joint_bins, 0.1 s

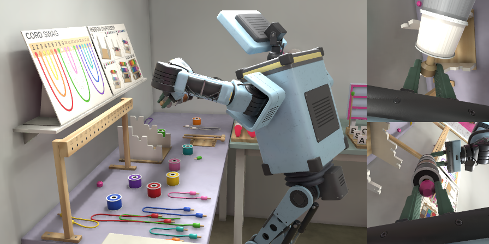R joints 71 22 -38 87 -63 58 166, 544 8 294, -1 100 -4, -71 2 70, 25. L joints 139 52 -112 123 -117 71 -10, 538 238 284, 67 5 -74, -74 -4 -67, 24. Torso joints 456. Base. Camera -644 1406 685, 64 -71 -29, -75 -66 -2

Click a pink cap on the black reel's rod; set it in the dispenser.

128 128 128 128 128 128 128 0 128 128 128 128 128 128 128 0 128 128 128 128
